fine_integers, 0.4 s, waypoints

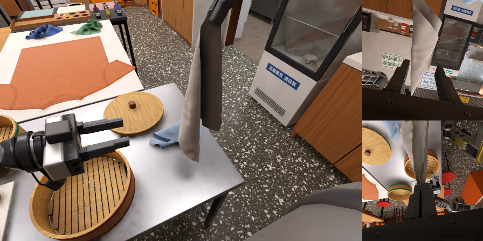R 367 -205 1231, -1 50 -86, -100 -2 -1, 2. L 362 -7 1042, 3 -98 -17, 100 3 0, 45. Base. Head -24 48. Camera 112 -32 1322, 61 -27 -74, -41 -91 0
36652,-20499,123084,-19476,19024,5197,178,36224,-698,104199,13172,13496,-11007,4456,0,0,0,-4186,8393

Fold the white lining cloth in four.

36649,-20500,123086,-19483,19017,5202,37,36224,-698,104201,13173,13495,-11008,4456,-26,0,0,-4186,8395
